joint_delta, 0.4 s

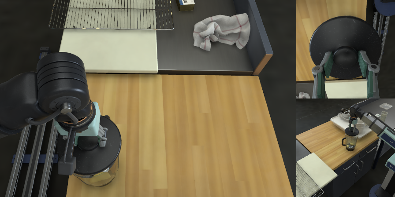R joints 76 111 83 84 0 -111 106, 192 -569 254, 0 0 -100, 3 100 0, 50. Torso joints 680. Base. Camera -13 -676 792, 50 -5 -86, -2 -100 5

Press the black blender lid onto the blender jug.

R499494496496501504501490
